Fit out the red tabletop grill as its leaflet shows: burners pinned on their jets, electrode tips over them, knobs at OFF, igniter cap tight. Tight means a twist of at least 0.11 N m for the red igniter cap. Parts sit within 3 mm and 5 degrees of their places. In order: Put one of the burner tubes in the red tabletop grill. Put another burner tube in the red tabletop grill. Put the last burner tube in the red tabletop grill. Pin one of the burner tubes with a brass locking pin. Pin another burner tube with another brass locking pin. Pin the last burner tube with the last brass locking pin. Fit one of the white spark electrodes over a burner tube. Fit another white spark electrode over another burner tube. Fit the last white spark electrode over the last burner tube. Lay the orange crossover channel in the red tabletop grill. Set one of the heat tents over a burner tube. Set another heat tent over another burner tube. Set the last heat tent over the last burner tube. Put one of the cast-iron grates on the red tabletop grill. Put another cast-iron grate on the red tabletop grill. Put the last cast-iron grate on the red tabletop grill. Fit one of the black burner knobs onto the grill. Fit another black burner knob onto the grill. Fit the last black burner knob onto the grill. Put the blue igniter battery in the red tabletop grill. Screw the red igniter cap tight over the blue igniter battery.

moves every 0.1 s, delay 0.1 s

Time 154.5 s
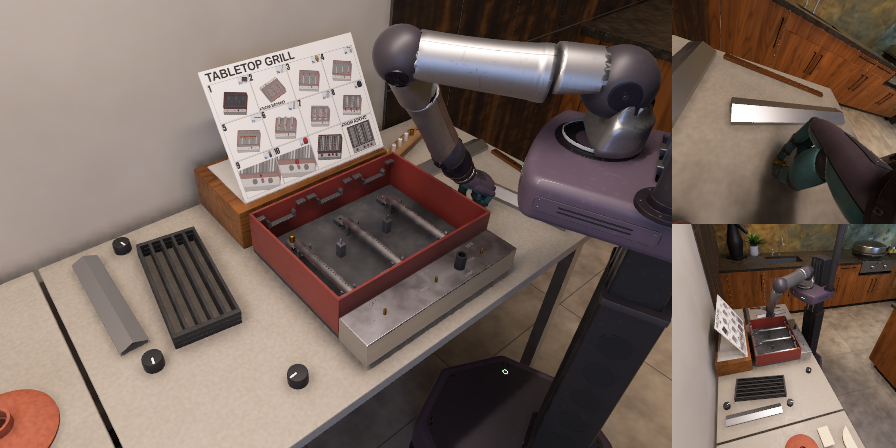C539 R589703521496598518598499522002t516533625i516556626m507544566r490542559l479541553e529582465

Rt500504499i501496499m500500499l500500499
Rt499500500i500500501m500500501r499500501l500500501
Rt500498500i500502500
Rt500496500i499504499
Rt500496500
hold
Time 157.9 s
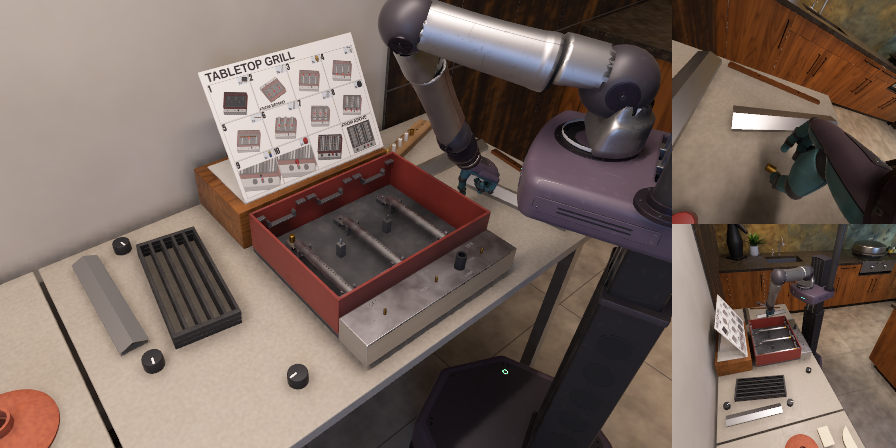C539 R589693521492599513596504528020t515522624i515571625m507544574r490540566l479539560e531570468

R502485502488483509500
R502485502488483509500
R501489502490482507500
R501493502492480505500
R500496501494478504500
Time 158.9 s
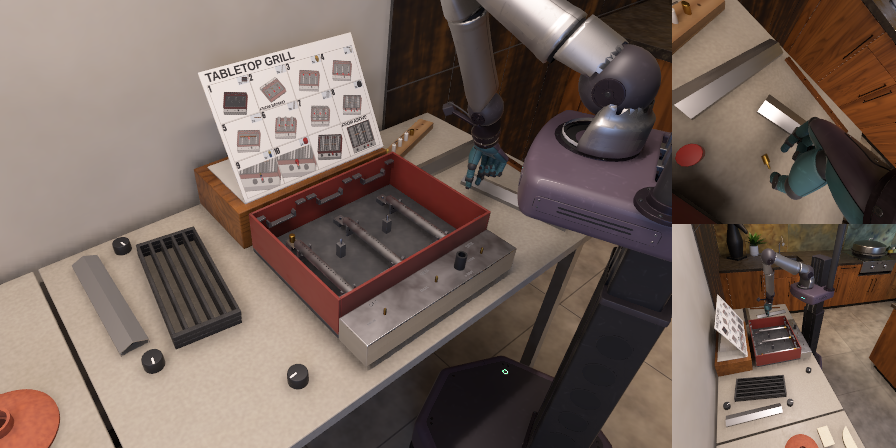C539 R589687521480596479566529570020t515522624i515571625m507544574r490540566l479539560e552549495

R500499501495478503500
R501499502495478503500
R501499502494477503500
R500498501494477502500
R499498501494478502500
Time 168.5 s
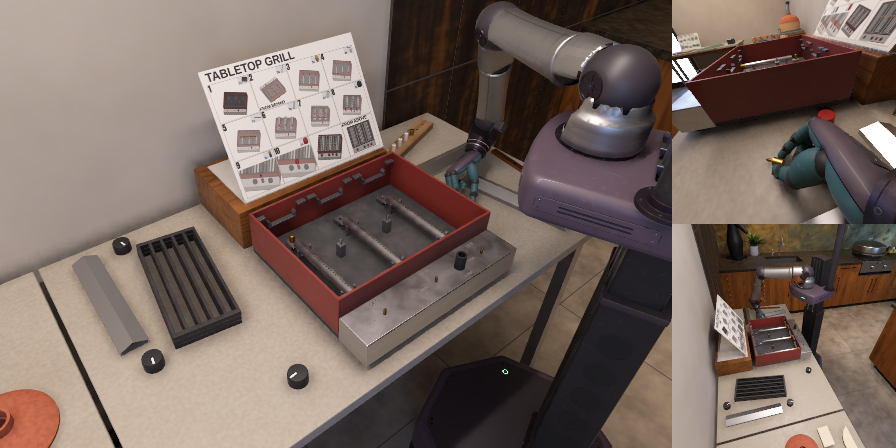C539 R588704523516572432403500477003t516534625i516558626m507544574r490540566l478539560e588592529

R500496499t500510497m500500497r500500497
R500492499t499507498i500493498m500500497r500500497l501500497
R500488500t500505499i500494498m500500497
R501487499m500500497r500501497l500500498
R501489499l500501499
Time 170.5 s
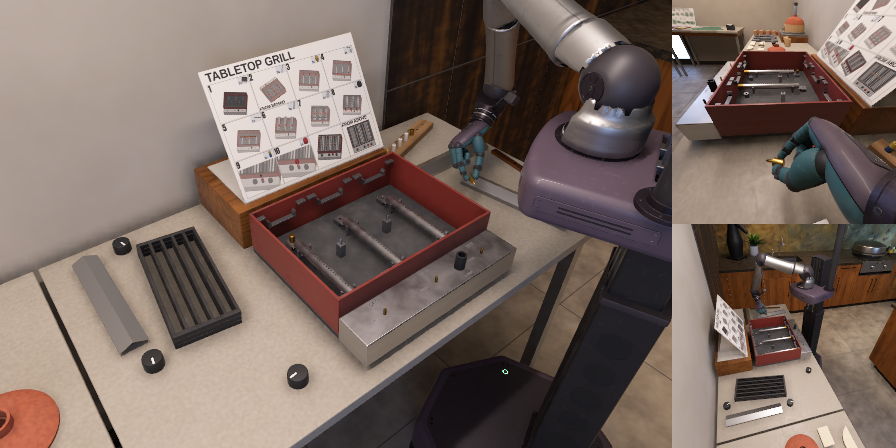C539 R586679523514585450404500473002t516533624i516557626m507544568r490541560l479540554e584558522

R474468491517495506500t501506499i501495499
R471470490518495506500m499500500
R471472490518495506500i501494498m500500501r500500501l500500501
R471472490518494507500e500455469
R472472490518494507500
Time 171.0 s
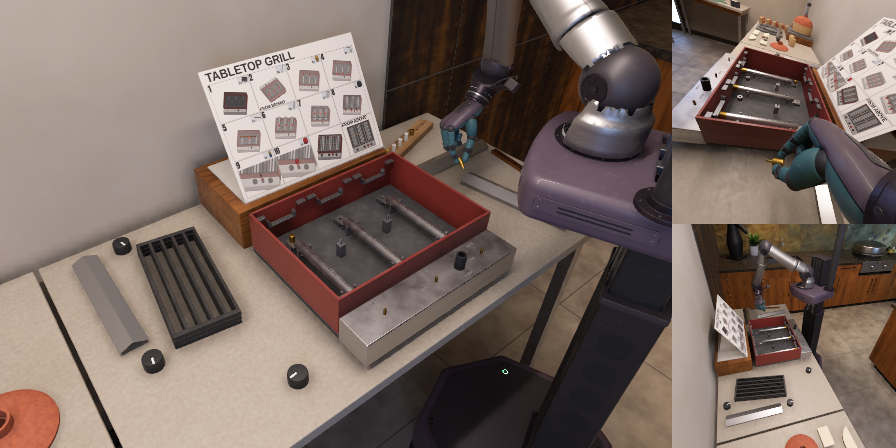C539 R576668521510595471405500468002t516534625i516558626m506544567r490542559l479540554e581542513

R471473489518495507500
R469481485517495507500
R465489480517494508500
R462496476517494509500
R461498474517494509500
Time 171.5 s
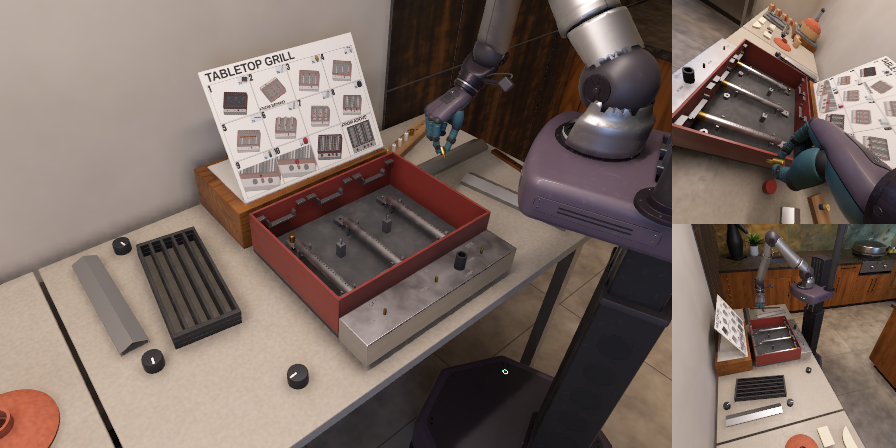C539 R561659517500600498409499459002t516534625i516558626m507544567r490542560l479540555e581526500

R461499474517494509500
R462500474516494509500
R462500474516494509500
R463500473516494509500
R462500473517494509500
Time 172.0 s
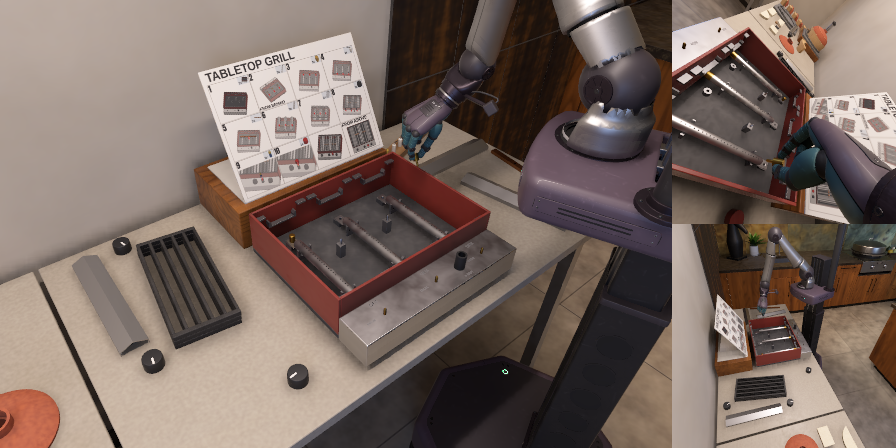C539 R546659509489598518412499452002t516534625i516557626m507544567r490542560l479540555e580523496

R462502474517494509500
R459508477517494510500
R456515479517494512500
R454520480518495513500
R453522481519495513500
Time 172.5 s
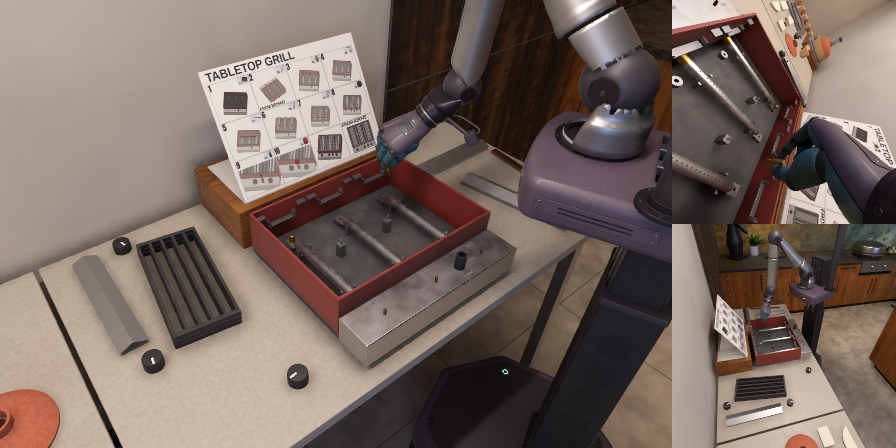C539 R529661500474589538417499445002t516534625i516557626m507544567r490542560l479540555e570526491

R452522481519495513500t501507498i501493498
R454522482518495512500t501508498m500500499r499500499l500500499
R464525488513497509500t501509497i501492497m500500498r499500498
R477528496t501510497i502491497l500501498
R486530503m500500497r500501498
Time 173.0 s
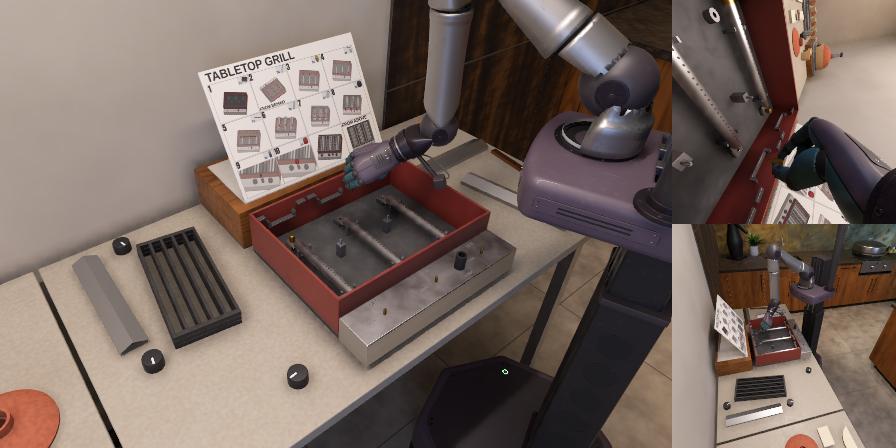C539 R509670493458572555421500439002t516534625i516557626m507544567r490542559l478540554e549542485

R491530505t500508498m500501498r500501498l500501498
R493526505t500505498i500494498r500501499l501500499
R495521504t501505499m500500502r500500501l501499501
R497514502i500495499r500499502
R499508502m500499503r500499502l500499502
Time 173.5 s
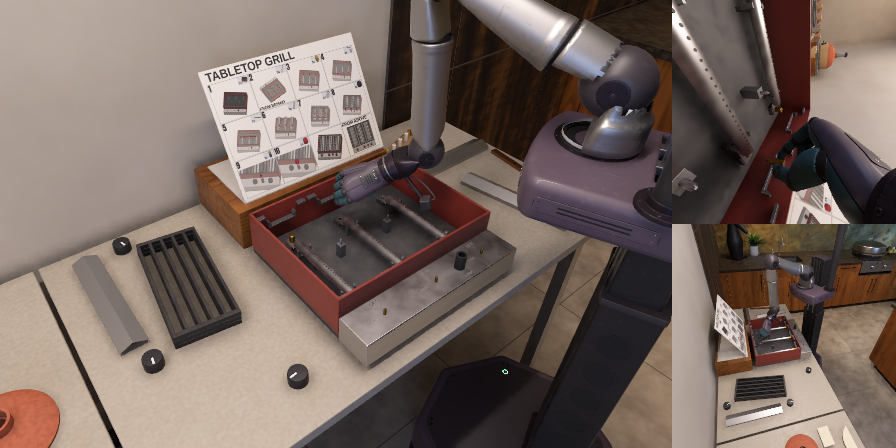C539 R504681494456570557421500439002t516534624i516557626m507545564r490542558l479541552e543555486

R500504501
hold
hold
hold
R501501501500496501500
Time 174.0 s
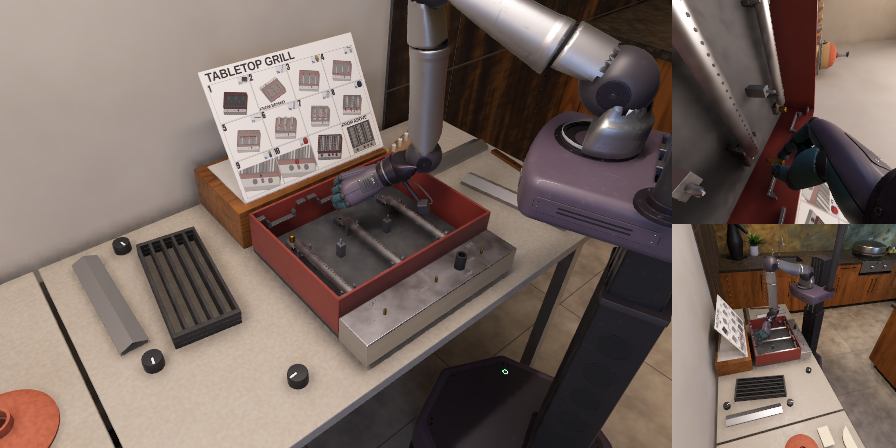C539 R504683495456570557421500439002t517534625i516558626m507544567r490541559l478540554e542557487

R502504501499493501500
R503506502498490501500
R503506502498489501500
R503506502498489501500
R504505502498489501500
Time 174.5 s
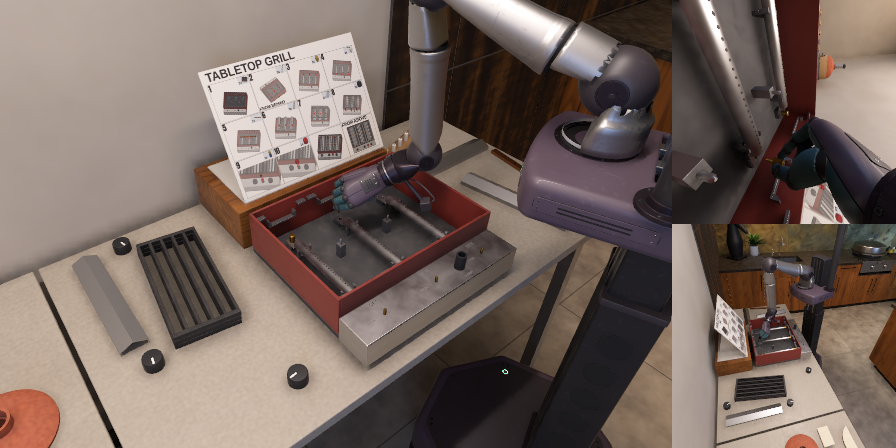C539 R504685495450570551428498431002t517534625i516558626m507544567r490541559l478540554e543559489

R503506502498489501500
R504506501498489501500t499505499i501494498m500500501r500500501l501500501
R503505501498491500500
R503504501498493500500
R502502501499495500500
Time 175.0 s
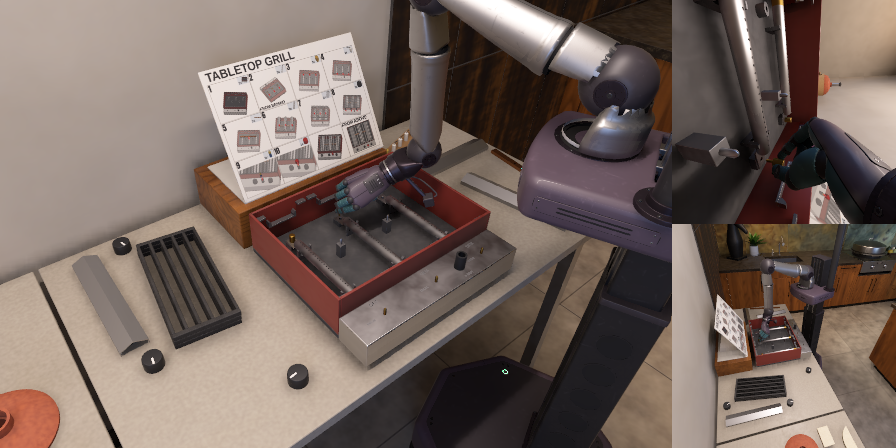C539 R505688495443571541438496421002t516534625i516557626m507544568r490541560l479540555e545562493

R502501501
hold
hold
hold
R500501500
R500502500
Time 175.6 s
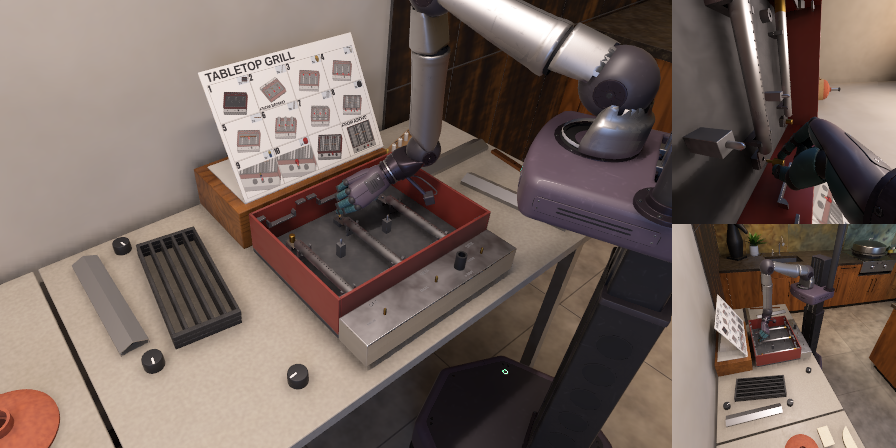C539 R505688495441571539441495419002t516534625i516557626m507544568r490542561l479540555e545563494

R500503500
R500504500
R501504500t501506498
R501503500
R501502500
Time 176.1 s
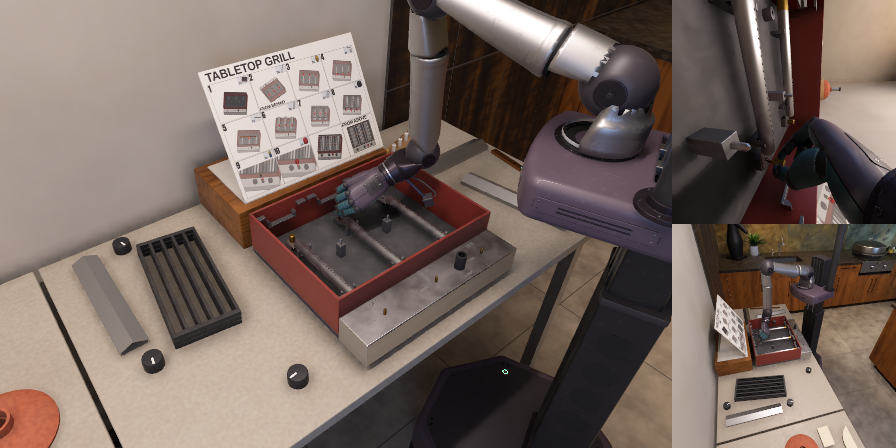C539 R504690495441571539441495419002t515534625i516557626m507544568r490542561l479540555e545564494

R501502500
Rt502507498i501494498m500500499l500500499
R501501500t500504499r500500499
Rt499502499i500498499
Rt499500501i500500501m499500507r500499506l500499505
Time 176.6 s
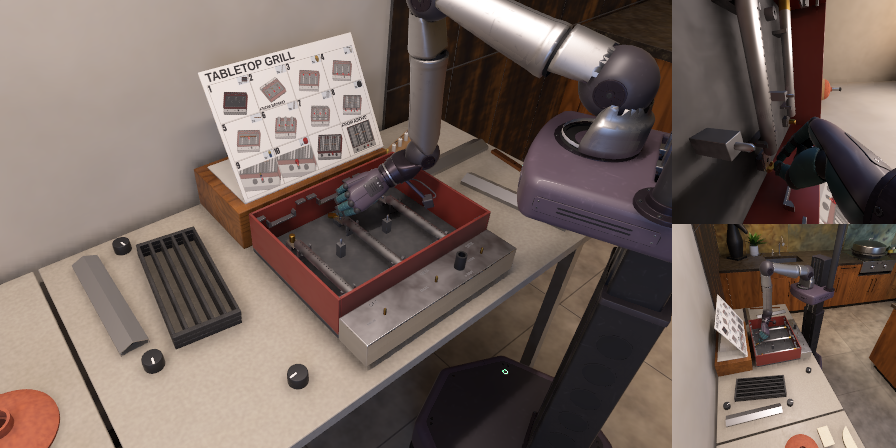C539 R504691495441571539441495420000t516539623i517552624m507544567r490541560l479540554e545565495

Rt499501501i500499501
hold
Rt499504500i500498500
Rt500501500
Rt500506498i501494498m500500499r500500499l500500499
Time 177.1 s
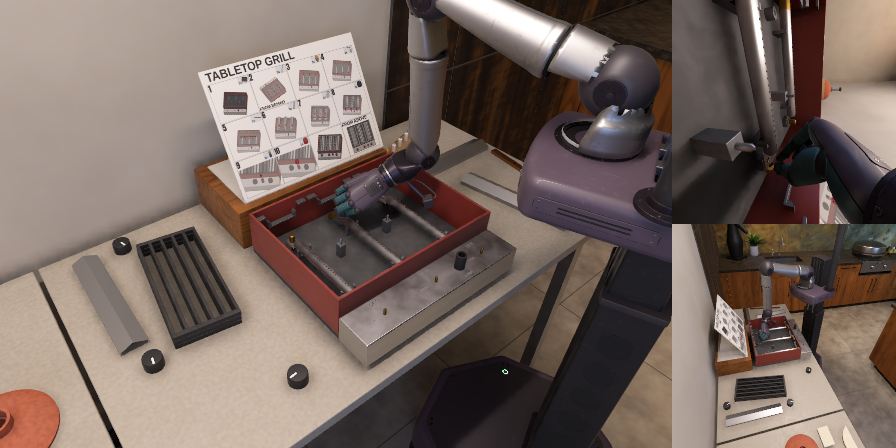C539 R504691495441571539441495419000t515540625i516553626m506544574r490540566l478539559e545565495

Rt501509497i502489496m500500497r500500497l501500497
R501498500t501508497i502492497r500500498l501500498
R501496500t501500499i500501499m500500499l501500500
R499496501499500498500t500492500i498511500m500500502r500500502l500500502
R497497502497501495500t500488500i498515500
R494500504495501492500
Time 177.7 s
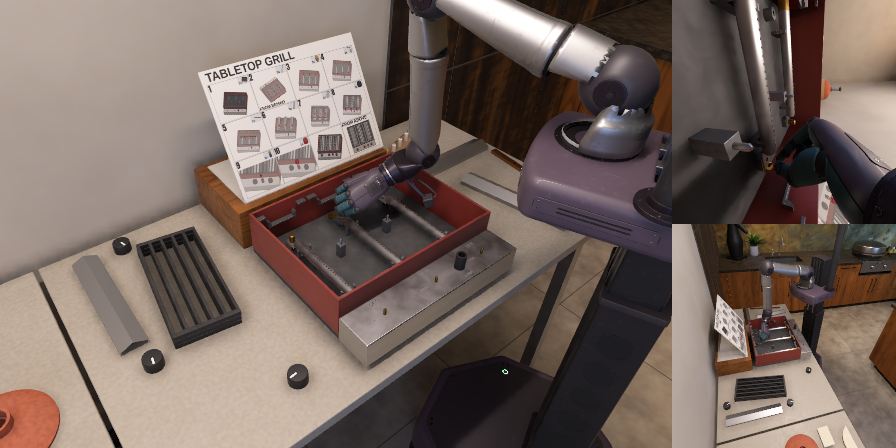C539 R505690495442571539441495420000t515539624i517553625m506544572r490540564l479539558e545564495

R493501505494502490500t500493500l500500501
R492502505494501489500t500495500i499504500
R492501505494502488500
R493501505495501489500i500502500
R494501504496501491500i500502500
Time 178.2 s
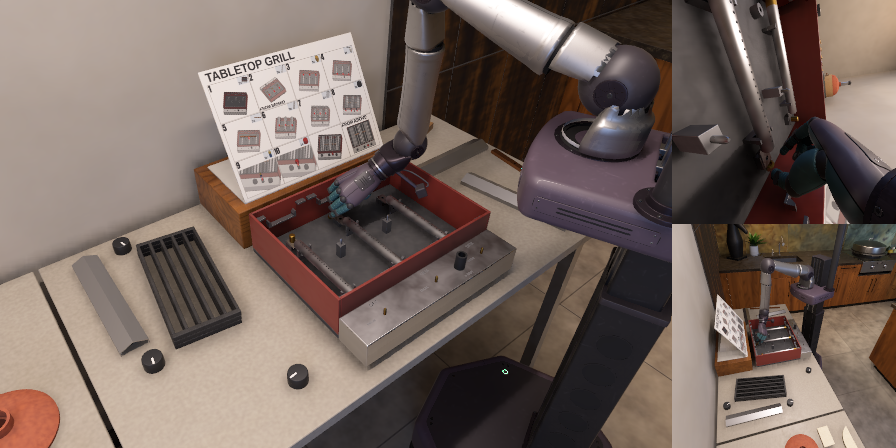C539 R502691497454582534439498421014t515526624i515567625m506544574r490540566l479539560e545560492

R496501503497501493500
R497500502
hold
R500499501
hold
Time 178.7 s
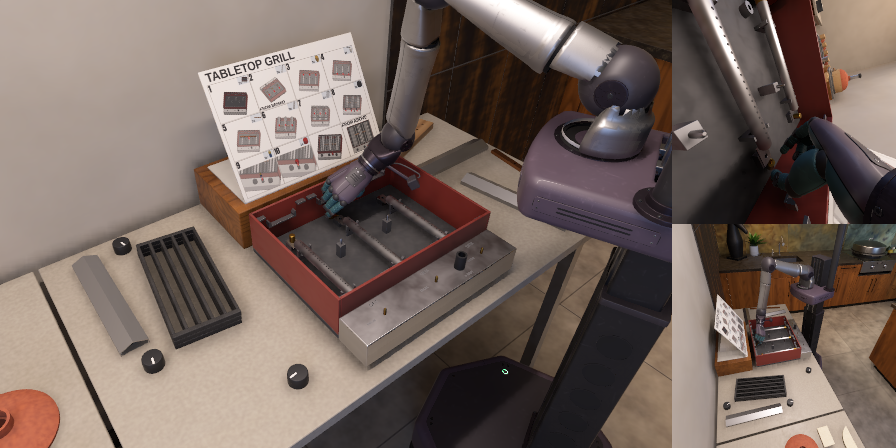C539 R500692498461587531438500422016t515526624i515568625m506544574r490540566l479539560e545559492

hold
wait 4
R501502502499499500500t500502500i500498500
R501505503t500506499i500494499m500500497r500500498l500501498
R500508505499498500500t500501500i500499500m500499500r500499500l501500500
R500508504t500505499i500495499m500500499r500500499l500500499
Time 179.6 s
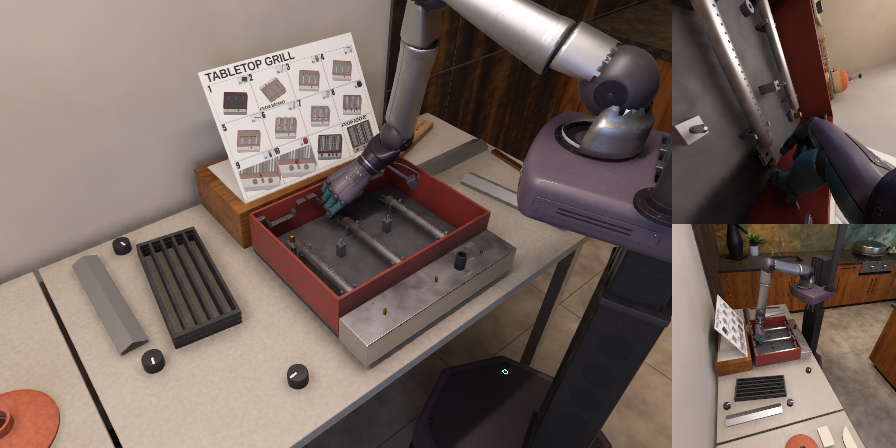C539 R500693499460587530438499421011t515529624i515565625m506544573r490540565l479539559e545560492

R499508503t500499500i499500500m500500502r500500501l500500501
R500506502t500504499i500495499m500500499r500501499l500500499
R500505501t500497501i500503501m500500501r500500501l500500501
R501503500m500500501
R501502500
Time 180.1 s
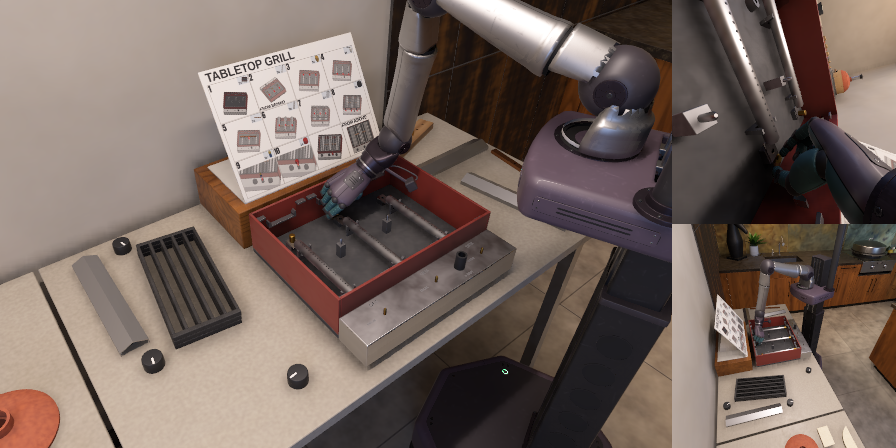C539 R500696500460587529439499421011t515529624i516565625m506543573r490540566l479539559e544563493

hold
hold
R501500500
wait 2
R501500499t500501500i499499500
Ri500499500
Rt500506499i500494499m500500499r500500499l500500499
R501500499t500501500i500498500m500500501r500501500l501500500
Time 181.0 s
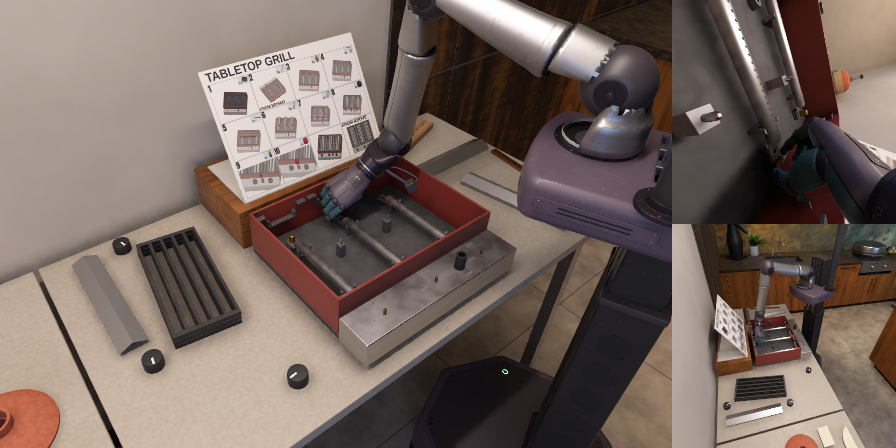C539 R500696500460587530439499421012t515528624i515566626m506543574r490540566l479539560e544564494

Rm500500501r500500501
Rm500500501r500500501
hold
R501500500
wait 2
Rt500505500i500494500
hold
Rt500505500i501494500
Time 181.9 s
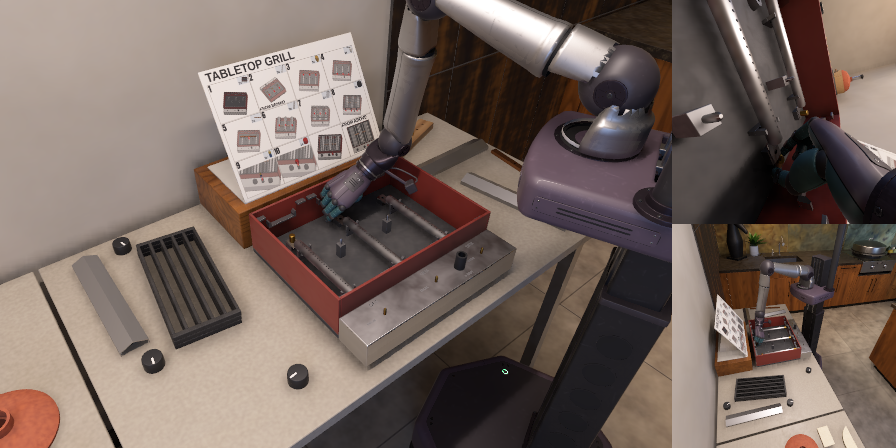C539 R500697500460587530439499421007t515531624i515562626m506543575r490540567l479539560e544564494

Rt500504500i501493500
Rt500503499i501495498m500500499r500500499
Rt501507498i501491497m500500497r500500497l500500498
Rl500500497
Rt501510498i501492498m500500497r500500497
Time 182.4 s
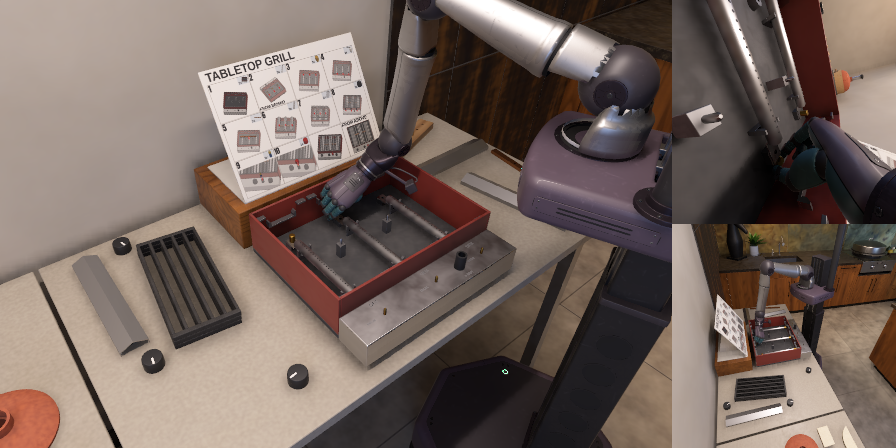C539 R500697500460587530439499421003t515533625i516558626m506543574r490540566l479539559e544564494

Rm500500497r500500497l500500497
Rt501509498m500500497r500500497
hold
Ri502491497m500500497r500500497l500501498
R501499499
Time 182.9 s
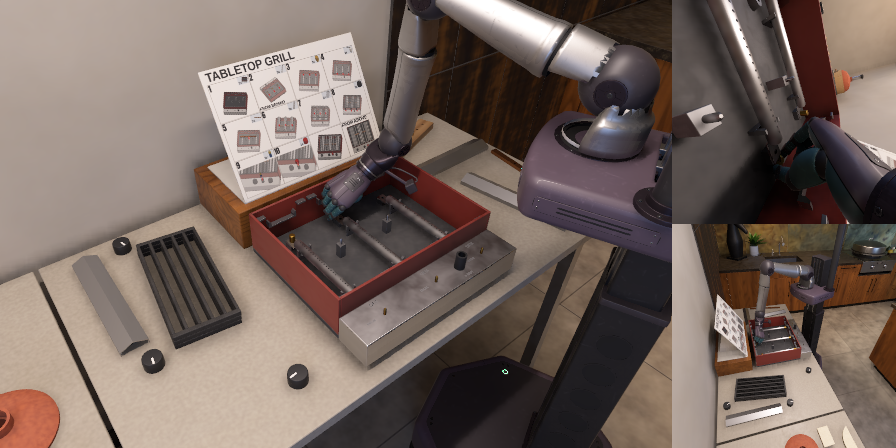C539 R500697500460587530439499421002t515534625i516558626m506544569r490540561l479539555e544564494

R501495499
R502492498i501491497m500500497r500501498l500501498
R502489498
R503487497
R504484496m500501499r499502499
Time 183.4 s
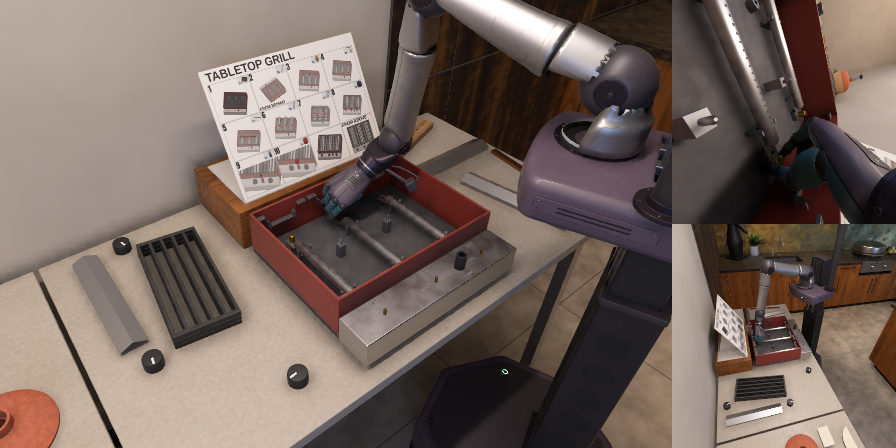C539 R500694499460587530439499421002t515534625i516558626m506544565r490541558l478541552e545561493

R506480494
R508478492
R509477491
R508477491
R509476492
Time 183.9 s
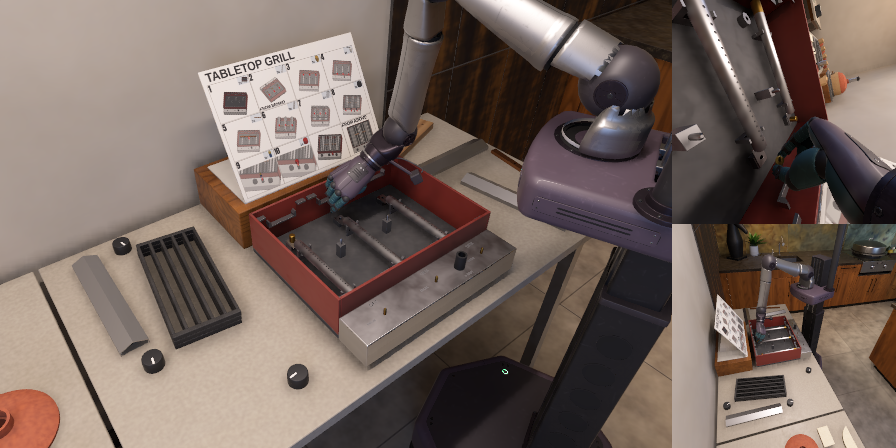C539 R502688497460587530439499421003t515534625i516558626m506545564r490543557l478541552e546555491

R515472495499501499500
R525468497498503498500
R532464499498504497500
R536463499497505496500
R536463498497505496500
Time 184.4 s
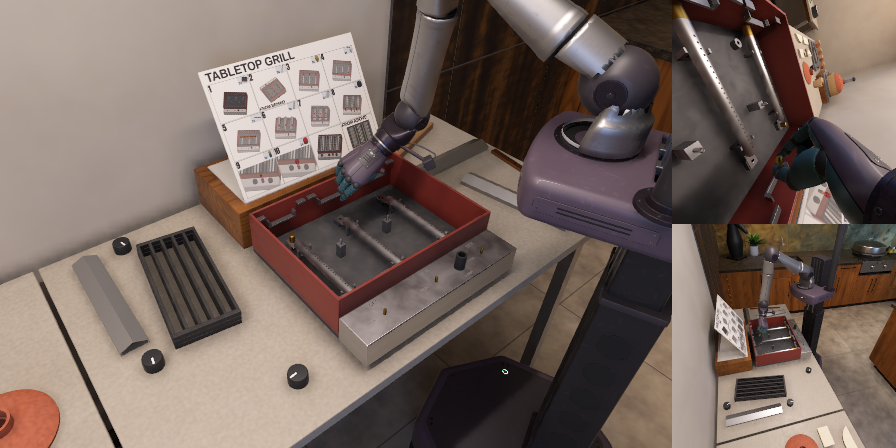C539 R509676495462588529437499422003t515534625i516558626m506545564r490543557l478541552e551543489

R536465500497505495500
R540475507498505496500
R546486517498505497500
R552495524
R554498528499504499500
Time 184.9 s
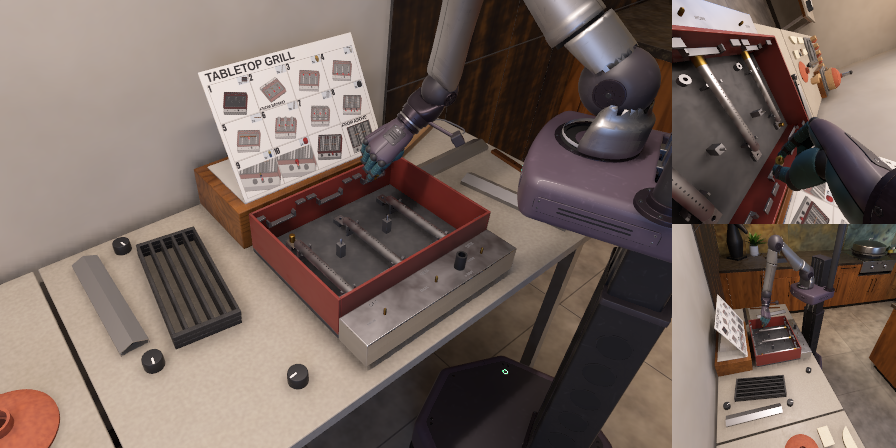C539 R526664497470591529432500427003t515534625i516558626m506545564r490543557l478541552e563530488

R555500529499504499500
R554500529499505499500
R554500528499504499500
R554500527499504499500t502509497i501492497
R554500527499504499500
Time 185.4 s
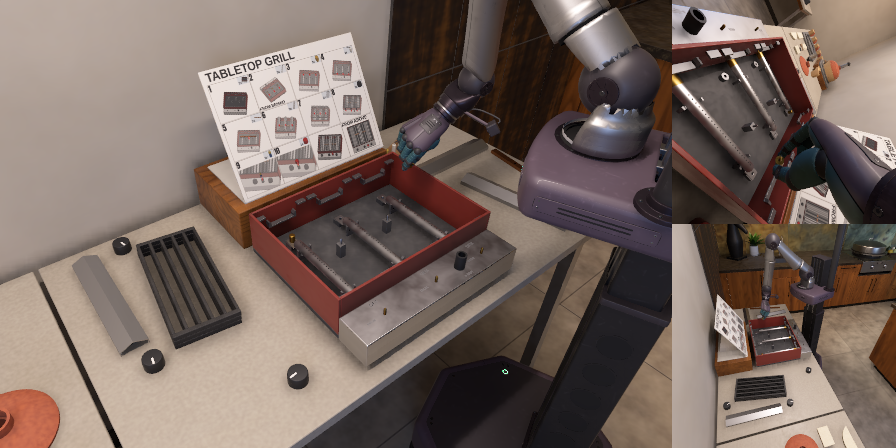C539 R546664508472591529428500431003t515534625i516558626m506545564r490543557l478541552e569530496

R554500527499504498500
R554500528499504498500
R553502527499504499500
R546514521503504502500
R538528513507503506500
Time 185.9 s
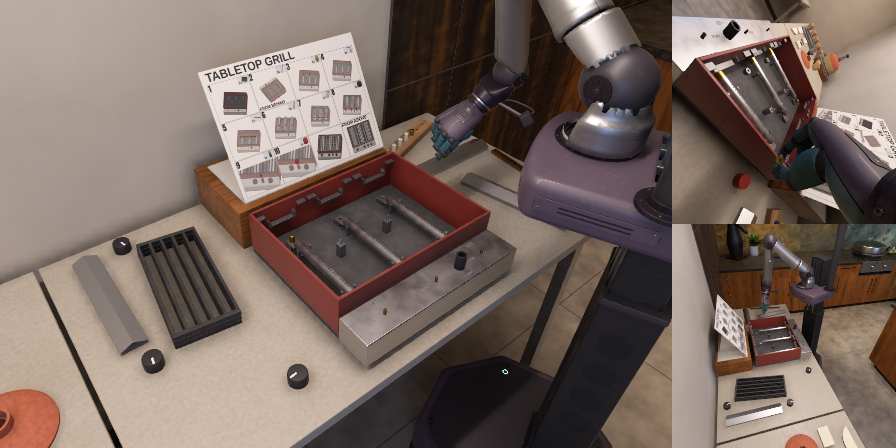C539 R567664519475592529424500435003t516534624i516558626m506545564r490543557l478541552e578533504

R532539507511503509500
R529543504513502510500
R529543504513502510500
R528543503513502510500
R522542502
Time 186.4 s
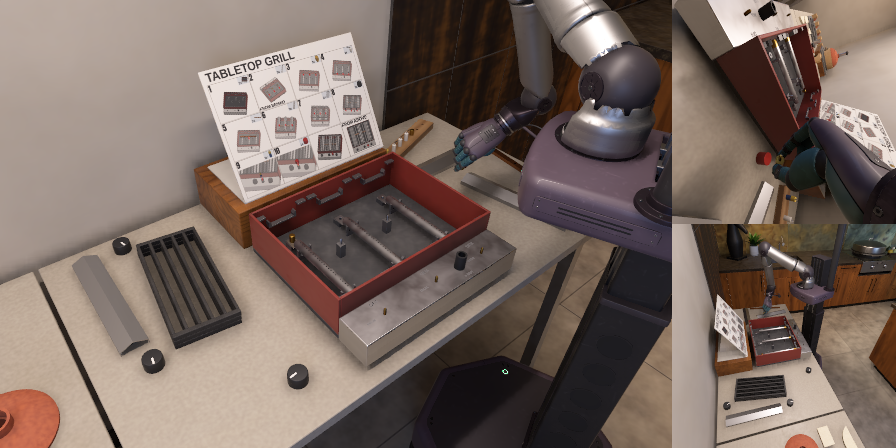C539 R580678523467585542422500438003t516534624i516558626m506545564r490543557l478541552e589549521

R513540500
R505538500
R501536500
R500531500
R500524500
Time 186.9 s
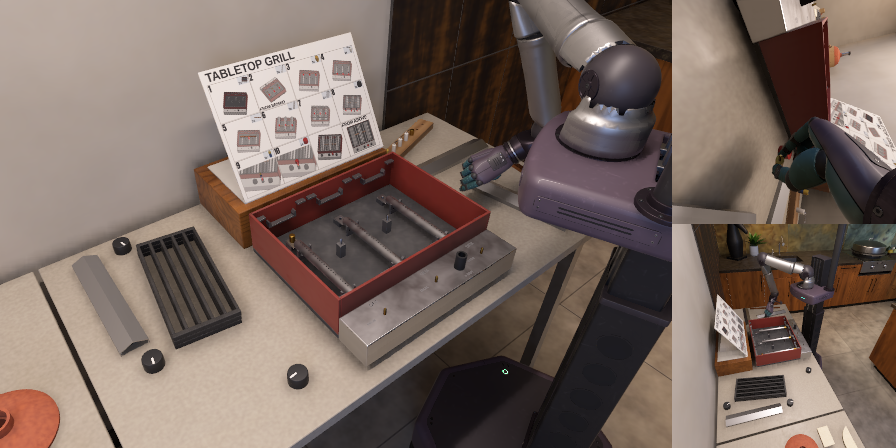C539 R586694525462579548421500439003t516534624i516558626m506545564r490543557l478541552e597569529

R500515499
R500508499501500500500
hold
hold
hold
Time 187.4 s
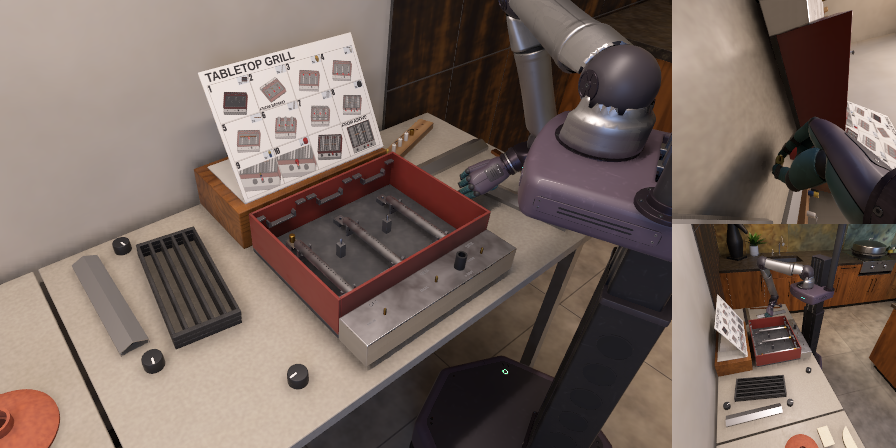C539 R586701525462579549421500439003t516534624i516558626m506545564r490543557l478541552e598575531

hold
hold
R500500498
hold
hold
Rt500508498
R500499499
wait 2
R500501499
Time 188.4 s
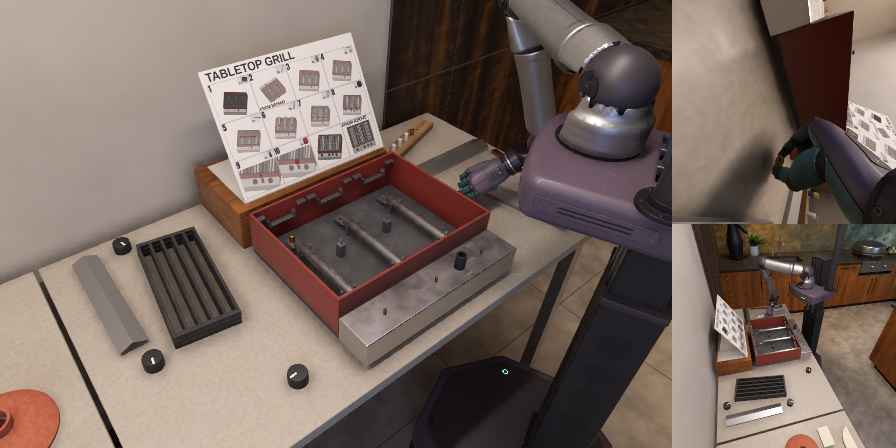C539 R585701525462579549421500439003t515534625i516558626m506545564r490543557l478541552e598576531

R500502499
R500503499
R500503499
hold
R501502499
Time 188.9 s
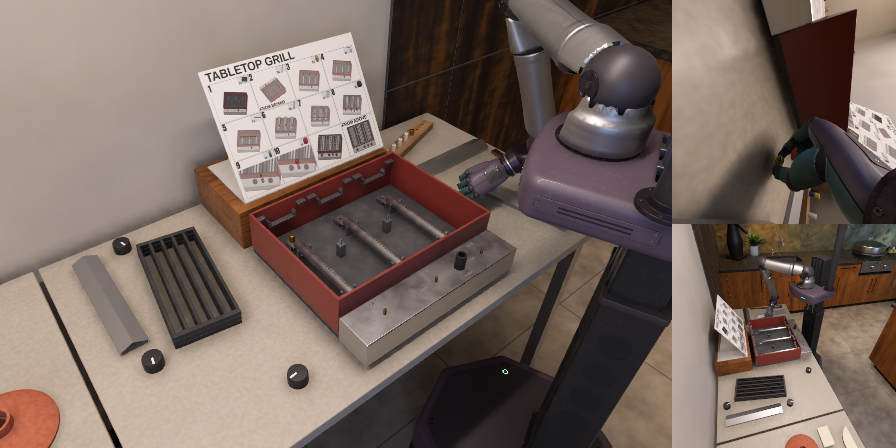C539 R585702525462579549421500439003t515534625i516558626m506545564r490543557l478541552e598576531

hold
hold
hold
Rt500507498i501494498
Rt500502499i500498499
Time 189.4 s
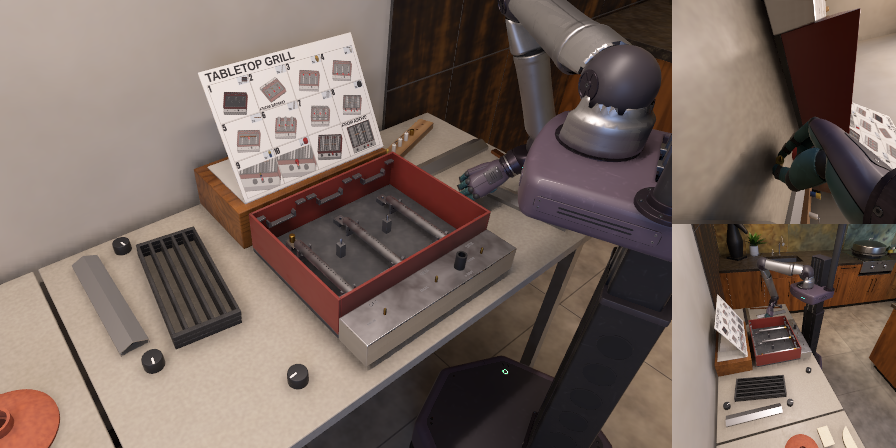C539 R585703524462579549421500439003t515534625i516558626m506545564r490543557l478541552e598577531

Rt500499500i500501500
Rt500497500i499503500
Rt500497500
Ri500502500
Rt500499500i500502500m500499503r500499502l500500502
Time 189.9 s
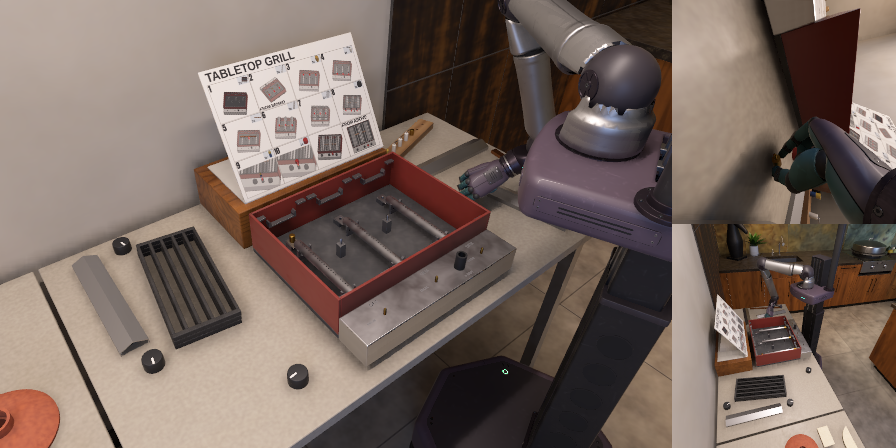C539 R585702524462579549421500439008t515530624i515561626m506545564r490543557l478541552e598577531

Rt500501500m500498504r500499504l500499504
Rm500500503l500499503
Rm500498504r500500504l501498503
Rm500499504r500500503l501499503
Rl501499503
